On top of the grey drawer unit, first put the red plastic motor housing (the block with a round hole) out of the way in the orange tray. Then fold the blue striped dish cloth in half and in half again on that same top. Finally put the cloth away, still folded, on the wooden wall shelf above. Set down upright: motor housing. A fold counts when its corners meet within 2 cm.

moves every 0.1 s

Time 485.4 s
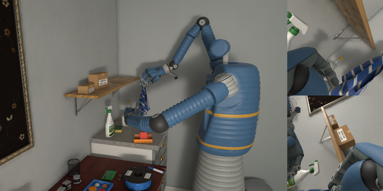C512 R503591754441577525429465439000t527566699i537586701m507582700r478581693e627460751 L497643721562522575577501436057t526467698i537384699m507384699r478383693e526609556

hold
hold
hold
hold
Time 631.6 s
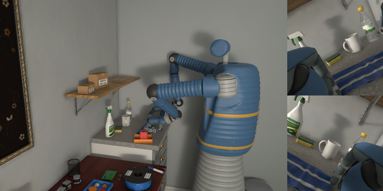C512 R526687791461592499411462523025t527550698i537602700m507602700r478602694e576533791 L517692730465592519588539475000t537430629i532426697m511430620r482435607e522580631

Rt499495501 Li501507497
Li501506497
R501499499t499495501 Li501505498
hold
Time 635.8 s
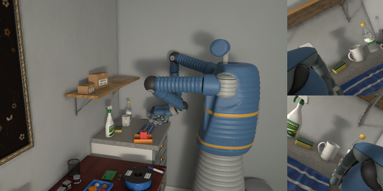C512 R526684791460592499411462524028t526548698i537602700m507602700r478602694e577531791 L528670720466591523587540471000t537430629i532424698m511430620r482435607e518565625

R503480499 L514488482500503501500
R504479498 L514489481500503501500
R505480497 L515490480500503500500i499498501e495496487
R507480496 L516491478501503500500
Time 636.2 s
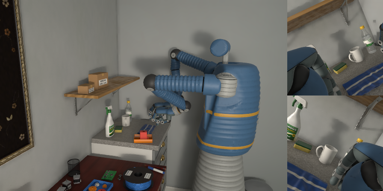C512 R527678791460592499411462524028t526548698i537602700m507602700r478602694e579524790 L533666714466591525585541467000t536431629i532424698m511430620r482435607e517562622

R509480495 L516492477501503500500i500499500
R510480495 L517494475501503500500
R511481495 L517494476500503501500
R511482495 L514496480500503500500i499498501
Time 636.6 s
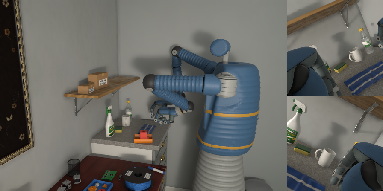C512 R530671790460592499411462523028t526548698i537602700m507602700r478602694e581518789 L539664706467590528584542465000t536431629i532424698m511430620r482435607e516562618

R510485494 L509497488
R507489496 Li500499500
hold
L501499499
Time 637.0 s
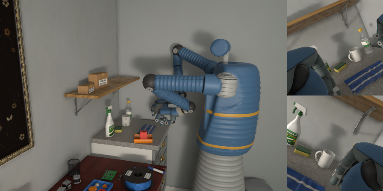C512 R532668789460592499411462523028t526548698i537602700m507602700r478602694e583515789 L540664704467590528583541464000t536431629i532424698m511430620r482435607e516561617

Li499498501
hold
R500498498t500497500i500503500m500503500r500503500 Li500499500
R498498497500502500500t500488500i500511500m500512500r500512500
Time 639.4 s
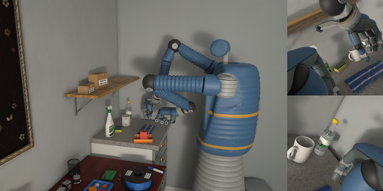C512 R511669776491599510465488593062t526531698i537619700m507619700r478620694e567504732 L540664704467590528583541464000t536431629i532424698m511430620r482435607e516561617

R493502487497518498500e493512511
R494504486496518498500e492515511
R494505486496518498500
R495505485496518498500
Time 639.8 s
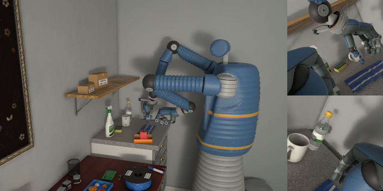C512 R509671771496600507489492599062t526531698i537619700m507619700r478620694e565508734 L540664704467590528583541464000t536431629i532424698m511430620r482435607e516561617

R495505485496518497500
R496507485496518498500
R496510486496517498500
R497519486496516499500
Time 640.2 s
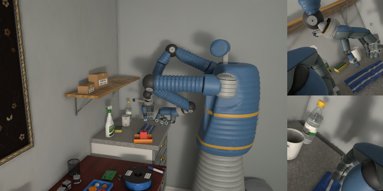C512 R508673766500600504509496600062t526531698i537619700m507619700r478620694e563514739 L540664704467590528583541464000t536431629i532424698m511430620r482435607e516561617

R498527487497514500500
R499528488498511501500
R500524491499508501500e488530498
R500513495
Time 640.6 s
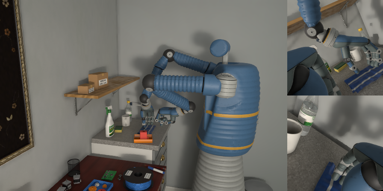C512 R507683762501600501525499597062t526531698i537619700m507619700r478620694e558524740 L540664704467590528583541464000t536431629i532424698m511430620r482435607e516561617

hold
hold
hold
hold
hold
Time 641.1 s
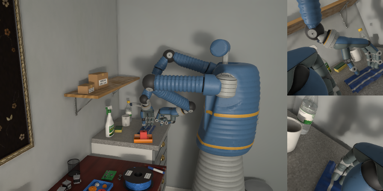C512 R507684761500600501525499597062t526531698i537619700m507619700r478620694e558525739 L540664704467590528583541464000t536431629i532424698m511430620r482435607e516561617

hold
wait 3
R500502500
R500505501
R500507501
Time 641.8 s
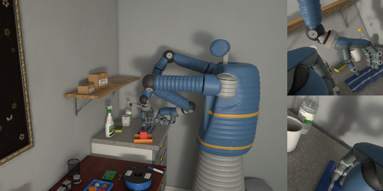C512 R507686762500600501525499597062t526531698i537619700m507619700r478620694e557526739 L540664704467590528583541464000t536431629i532424698m511430620r482435607e516561617

R501507500
R501505499
R502503498
hold
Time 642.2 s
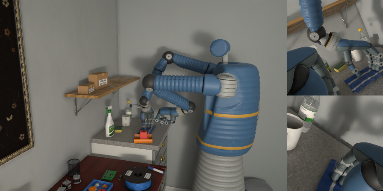C512 R507688762500600501525499597062t526531698i537619700m507619700r478620694e557528740 L540664704467590528583541464000t536431629i532424698m511430620r482435607e516561617

hold
R501499499
hold
hold
R501499499
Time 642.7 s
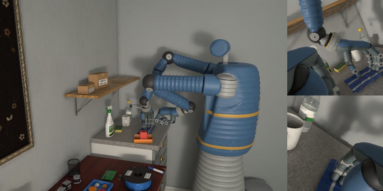C512 R507688762500600501525499597062t526531698i537619700m507619700r478620694e557529739 L540664704467590528583541464000t536431629i532424698m511430620r482435607e516561617

R501500499
R501502499
R501503499
R501503499
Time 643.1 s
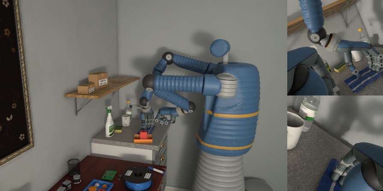C512 R507689762500600501525499597062t526531698i537619700m507619700r478620694e556529739 L540664704467590528583541464000t536431629i532424698m511430620r482435607e516561617

R501502499
R501502499
R501503499t500500499
hold
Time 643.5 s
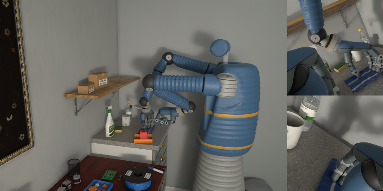C512 R507690762500600501525499597062t526530698i537619700m507619700r478620694e556530739 L540664704467590528583541464000t536431629i532424698m511430620r482435607e516561617

hold
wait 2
R502502499
R502502499500500500500
hold
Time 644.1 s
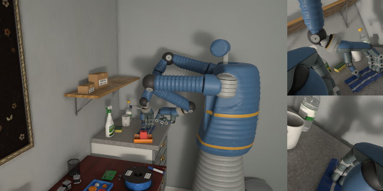C512 R507690762500600502525498597063t526530698i537618700m507619699r478620694e556530739 L540664704467590528583541464000t536431629i532424698m511430620r482435607e516561617

R501501499i500501500
R501501499500500500500t501501501
hold
hold
Rt501508500i500492500m500492500r500491500
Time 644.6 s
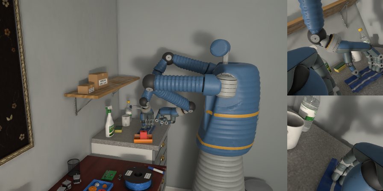C512 R507690762500600502525498597062t526531698i537619700m507619700r478620694e556530739 L540664704467590528583541464000t536431629i532424698m511430620r482435607e516561617

Rt500513500i500489500m500488500r500487500
Rt500513500i500488500m500488500r500487500
Rt500504499i500498500m500499500r500495500
Rt502513497i500493499m500496499r500496500
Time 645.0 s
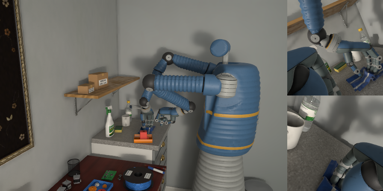C512 R506690762500600501525499597040t526542698i537608699m507608700r478606694e556530739 L540664704467590528583541464000t536431629i532424698m511430620r482435607e516561617

Rt502522494i500488497m500493498r500496500
Rt502524494i500486497m500492498
R502501498m500494499r500497500
Rt500503500r500497500
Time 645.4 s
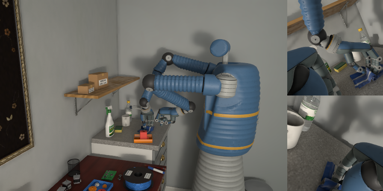C512 R507690762500600502525498597004t528566692i537594696m507599697r478601694e556531739 L540664704467590528583541464000t536431629i532424698m511430620r482435607e516561617

Rt499495503i500501501r500496500
Rt499492503i500503502m500500501r500496500
Rt499492503r500496500
Rt500493502i500503502m500500501
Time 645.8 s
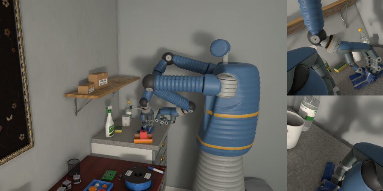C512 R507690762500600502525498597012t527558695i537595698m507598698r478596694e556531739 L540664704467590528583541464000t536431629i532424698m511430620r482435607e516561617

Rt500494502i500503501m500500501r500498500
Rt500495502i500503501r500498500
R501501499t500495502
hold
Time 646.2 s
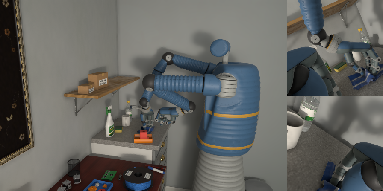C512 R507690762500600502525498597016t527556697i537597699m507598699r478594694e556530739 L540664704467590528583541464000t536431629i532424698m511430620r482435607e516561617

hold
Rt500496501
hold
R501501498
Rt500495501i500502501
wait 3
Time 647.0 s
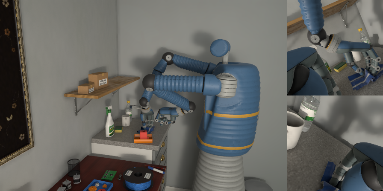C512 R507690762500600502525498597019t527553697i537598699m507598699r478594694e556530739 L540664704467590528583541464000t536431629i532424698m511430620r482435607e516561617

hold
Rt500503500i500498500m500498500
Rt501511497i500494498m500496499
Rt502520494i500489497m500493498r500499500
Rt502520494i500489497m500493498r500498500
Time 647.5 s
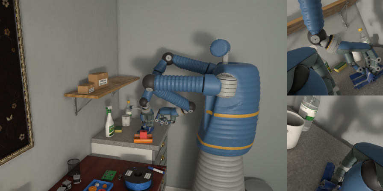C512 R507690762500600502525498597000t528565694i537591697m507593698r478594694e556531739 L540664704467590528584541464000t536431629i532424698m511430620r482435607e516561617

hold
Rt501512496i500492497m501497499r500498500
Ri500491497m501497499r500498500
R501501500t501513495i499490497r500498500
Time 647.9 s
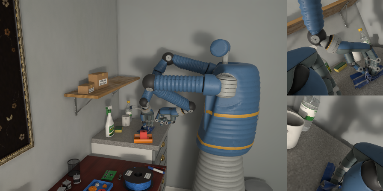C512 R507690762500600502525498597000t528566694i537591698m508589697r478591694e556531739 L540664704467590528583541464000t536431629i532424698m511430620r482435607e516561617

hold
R501501499500500500500m500498500r500499500
Ri500490497r500499500
Rm500497500
Rt502514495r500499500
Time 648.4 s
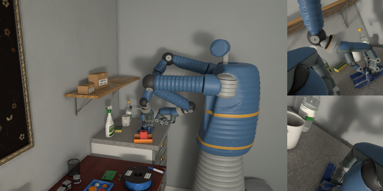C512 R507690762500600503525497597000t528566694i537591698m508588698r478589694e556531738 L540664704467590528583541464000t536431629i532424698m511430620r482435607e516561617

Ri500489496r500499500
Ri500489497
Rt501515495m500498499r500499500
hold
Ri499489496m500497499r500499500
Rt501516495i499488496r500499500
hold
Rm500497499r500499500
Rt502516494i499487496m500496499r500499500
hold
Rt502517494r500499500
Ri500486495m500496498r500499500
hold
Rr500499500
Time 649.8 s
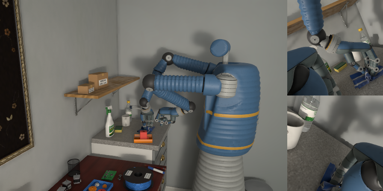C512 R507690762500600503525497597000t528566696i537590699m507586698r478585694e556531738 L540664704467590528583541464000t536431629i532424698m511430620r482435607e516561617

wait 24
R501499500500500500500
hold
R501497500
R502494500499500500500t501518493
R502490499
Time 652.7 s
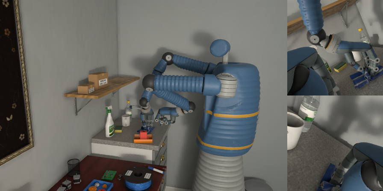C512 R507689762500600503525497597000t528566696i537590699m507586698r478585694e556530738 L540664704467590528584541464000t536431629i532424698m511430620r482435607e516561617

R502488499
R501487499
R501487499
R500487500
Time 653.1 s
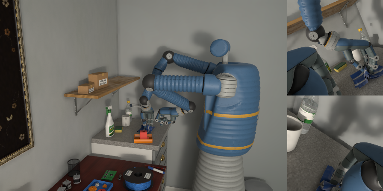C512 R507686762500600502525498597000t528566696i537590699m507586698r478585694e557527739 L540664704467590528583541464000t536431629i532424698m511430620r482435607e516561617

R501487500
R502487500499500500500
R502487500
R501486500
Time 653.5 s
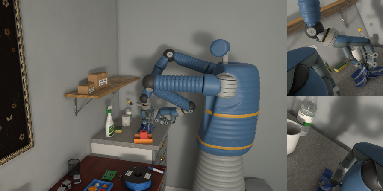C512 R507682762500600501525499597000t528566696i537590699m507586698r478585694e558523740 L540664704467590528583541464000t536431629i532424698m511430620r482435607e516561617

R501487499
R500488499
R500489499
R500491499
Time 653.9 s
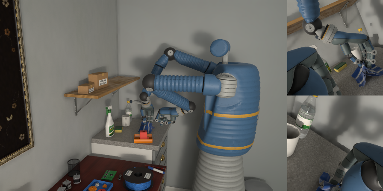C512 R507678762500600501525499597000t528566696i537590699m507586698r478585694e560521741 L540664704467590528583541464000t536431629i532424698m511430620r482435607e516561617

R501493499
R501496499
hold
hold
hold
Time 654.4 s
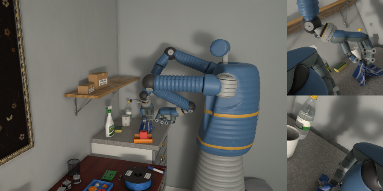C512 R507677762500600501525499597000t528566696i537590699m507586698r478585694e560520742 L540664704467590528583541464000t536431629i532424698m511430620r482435607e516561617

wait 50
R501496499
R501494499
R501490499
R501487499e501498501
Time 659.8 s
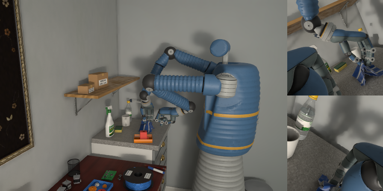C512 R507676762500600501525499597000t528566696i537590699m507586698r478585694e560519742 L540664704467590528583541464000t536431629i532424698m511430620r482435607e516561617

R501484499e502496501
R501483499e502495501
R501482499e503495503
R502483500e503496503
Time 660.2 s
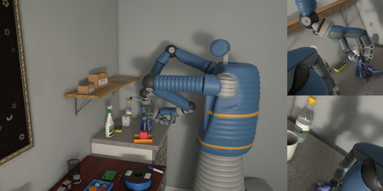C512 R507671762500600501525499597000t528566696i537590699m507586698r478585694e562515741 L540664704467590528583541464000t536431629i532424698m511430620r482435607e516561617

R501482500e503496504
R501482500e503496504
R500482500e502496504
R501482499e502496503
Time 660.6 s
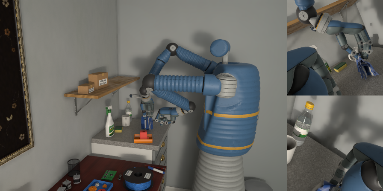C512 R507665762500600501525499597000t528566696i537590699m507586698r478585694e564511742 L540664704467590528583541464000t536431629i532424698m511430620r482435607e516561617

R500483499e502497503
R501484498e502498502
R501487499e500500502
R501490499
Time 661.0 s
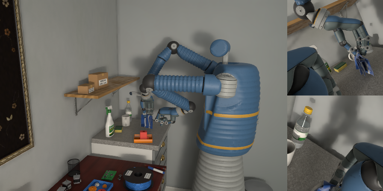C512 R507660762500600501525499597000t528566696i537590699m507586698r478585694e566508742 L540664704467590528583541464000t536431629i532424698m511430620r482435607e516561617

hold
R501497499
hold
hold
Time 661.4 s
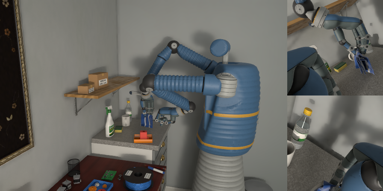C512 R507659762500600501525499597000t528566696i537590699m507586698r478585694e567507743 L540664704467590528583541464000t536431629i532424698m511430620r482435607e516561617

hold
hold
hold
hold
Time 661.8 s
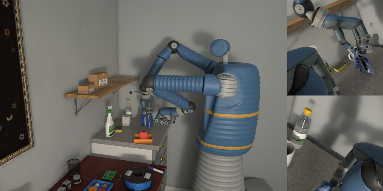C512 R507659762500600501525499597000t528566696i537590699m507586698r478585694e567507743 L540664704467590528583541464000t536431629i532424698m511430620r482435607e516561617

hold
hold
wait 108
R501498499500499500500
R501498500500497500500
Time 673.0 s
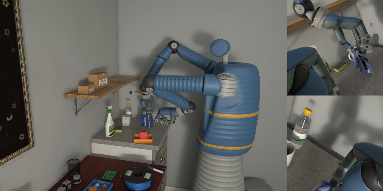C512 R507659762500600501525499597000t528566696i537590699m507586698r478585694e567507743 L540664704467590528583541464000t536431629i532424698m511430620r482435607e516561617

R502497501501494500500
R503496502501492500500
R503496503502491500500
R504496504502490500500
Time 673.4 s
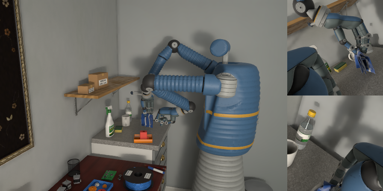C512 R507659763500600502517498599000t528566696i537590699m507586698r478585694e568505742 L540664704467590528583541464000t536431629i532424698m511430620r482435607e516561617

R504495504502489500500
R505495504502488500500
R505496503502488500500
R505497503502488501500
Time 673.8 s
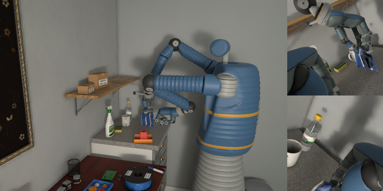C512 R508658765500600504503496600000t528566696i537590699m507586698r478585694e570502741 L540664704468590528583541464000t536431629i532424698m511430620r482435607e516561617

R506496502502489501500
R506496502502489500500e503496494
R506496501502489500500e503496494
R506496502502488500500e502496495
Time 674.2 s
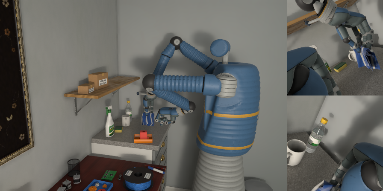C512 R509657766498600506489494599000t528566696i537590699m507585698r478585694e572498739 L540664704468590528583541464000t536431629i532424698m511430620r482435607e516561617

R507496501502488500500e502496496
R507496502502489500500e502496496
R507497502502489500500e502497496
R507497503502489500500e501498497
